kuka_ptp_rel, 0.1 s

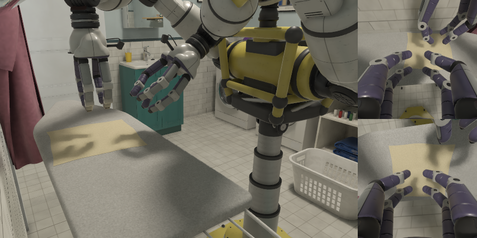R joints 131 6 -125 73 -42 80 135, 743 -43 1002, -2 0 -100, -7 100 0, 36, tips 29 -32 234, 29 29 234, -29 29 234, -29 -29 234. L joints 130 14 -102 130 -107 90 31, 592 33 1012, 78 6 -62, 8 -100 -1, 36, tips 29 33 235, 29 -29 235, -29 -29 235, -29 29 235. Torso joints 463. Camera 845 889 1253, -38 -86 -33, -91 40 -1

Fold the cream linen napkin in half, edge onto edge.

R: PTP_REL {A1 -1.29, A2 -0.99, A3 -0.12, A4 -2.28, A5 -0.23, A6 0.31, A7 -0.77}
R: GRIP(19.4)
R: SET_thumb({thumb_x 0.0, thumb_y -5.1, thumb_z 2.0})
R: SET_index({index_x 0.0, index_y 12.4, index_z 3.8})
R: SET_middle({middle_x 0.0, middle_y 12.4, middle_z 3.8})
R: SET_ring({ring_x 0.0, ring_y -12.4, ring_z 3.8})
L: PTP_REL {A1 -0.43, A2 -1.53, A3 -1.27, A4 -0.16, A5 -2.62, A6 0.81, A7 2.00}
L: GRIP(19.1)
L: SET_thumb({thumb_x 0.0, thumb_y 4.5, thumb_z 3.6})
L: SET_index({index_x 0.0, index_y -12.6, index_z 4.7})
L: SET_middle({middle_x 0.0, middle_y -12.2, middle_z 4.7})
L: SET_ring({ring_x 0.0, ring_y 12.6, ring_z 4.7})
